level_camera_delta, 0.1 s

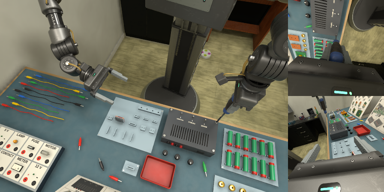R -114 554 372, 88 26 -39, -40 0 -92, 110. L 292 502 269, 0 100 0, 37 0 93, 29. Base. Camera 719, -1 85 53, 100 2 0

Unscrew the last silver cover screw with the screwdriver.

R500500499 L500501500500445500471 B500500500
